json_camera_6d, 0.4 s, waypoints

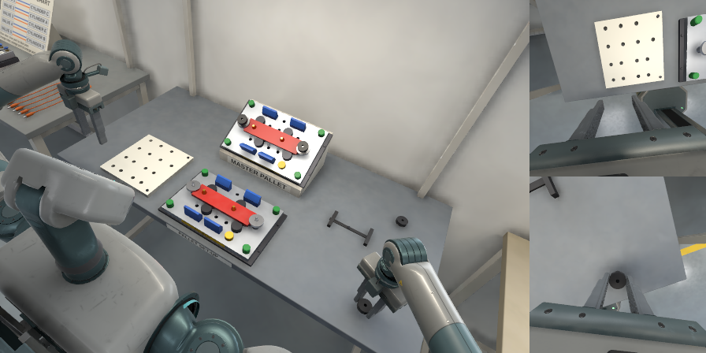R 270 347 860, -10 70 71, 49 65 -58, 39. L -546 -133 1024, -10 70 71, 85 42 -31, 66. Base. Camera 867, 9 -70 -71
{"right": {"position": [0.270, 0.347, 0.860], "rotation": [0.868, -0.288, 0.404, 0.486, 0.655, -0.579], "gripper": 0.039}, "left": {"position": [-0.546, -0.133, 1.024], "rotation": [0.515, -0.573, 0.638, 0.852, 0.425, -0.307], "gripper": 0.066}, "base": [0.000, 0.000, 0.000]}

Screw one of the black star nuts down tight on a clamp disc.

{"right": {"position": [0.212, 0.264, 0.845], "rotation": [0.760, -0.403, 0.510, 0.642, 0.585, -0.495], "gripper": 0.029}, "left": {"position": [-0.546, -0.133, 1.025], "rotation": [0.515, -0.573, 0.638, 0.852, 0.424, -0.308], "gripper": 0.066}, "base": [0.000, 0.000, 0.000]}
